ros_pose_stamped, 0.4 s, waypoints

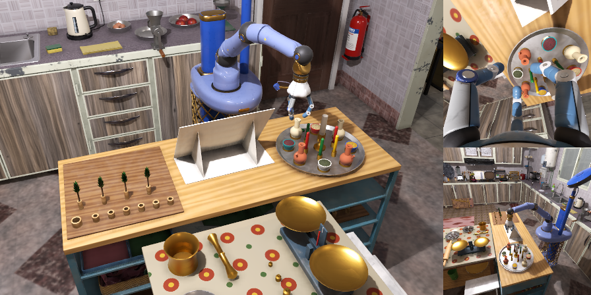R 650 92 269, 7 -4 -100, -53 84 -7, 52, tips 0 -34 147, 29 17 146, -29 17 146. Base. Camera 1938 -689 1176, -76 27 -59, 33 94 0
pose: {position: {x: 0.6495, y: 0.0922, z: 0.2686}, orientation: {x: -0.279, y: 0.959, z: -0.026, w: 0.027}}
gripper: {position: 0.0516}
thumb: {thumb_x: 0.0000, thumb_y: -0.0338, thumb_z: 0.1469}
index: {index_x: 0.0291, index_y: 0.0173, index_z: 0.1463}
middle: {middle_x: -0.0292, middle_y: 0.0169, middle_z: 0.1465}
base: {forward: 0.0000, left: 0.0000, turn_left: 0.000}

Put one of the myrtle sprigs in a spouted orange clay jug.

pose: {position: {x: 0.6432, y: 0.0118, z: 0.3216}, orientation: {x: -0.202, y: 0.979, z: -0.026, w: 0.029}}
gripper: {position: 0.0517}
thumb: {thumb_x: 0.0000, thumb_y: -0.0336, thumb_z: 0.1463}
index: {index_x: 0.0295, index_y: 0.0174, index_z: 0.1463}
middle: {middle_x: -0.0293, middle_y: 0.0168, middle_z: 0.1463}
base: {forward: 0.0000, left: -0.0014, turn_left: 0.000}
